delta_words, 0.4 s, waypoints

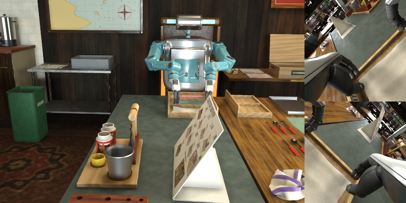R 156 508 1729, 0 100 9, -1 9 -100, 24, tips 15 27 124, 21 67 125, 4 66 125. L 351 508 1717, 1 100 8, 11 -9 99, 24, tips 15 -27 124, 21 -67 125, 4 -67 125. Base. Camera 601, 0 28 96, 100 -1 0

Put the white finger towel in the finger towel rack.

R up 23 tipaway 0t500500500i500500500m500500500 L up 22 tipaway 0 open 1t500500500i500500501m500500500
